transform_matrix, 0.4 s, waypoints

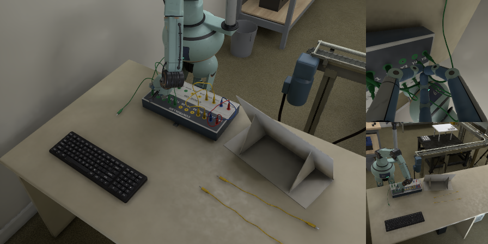R 381 96 115, -35 -60 -72, -36 -62 70, 7, tips 0 -18 147, 7 -3 141, -8 -3 141. Base. Camera 1336 882 1147, -58 -39 -71, -56 83 0
matrix: 0.867 -0.356 -0.348 0.381 -0.498 -0.623 -0.603 0.096 -0.002 0.696 -0.718 0.115; gripper: 0.007; thumb: 0.000 -0.018 0.147; index: 0.007 -0.003 0.141; middle: -0.008 -0.003 0.141
base: 0.000 0.000 0.000

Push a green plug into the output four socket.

matrix: 0.867 -0.376 -0.327 0.380 -0.498 -0.641 -0.584 0.092 0.010 0.669 -0.743 0.107; thumb: 0.000 -0.016 0.146; index: -0.009 -0.006 0.130; middle: 0.008 -0.004 0.131
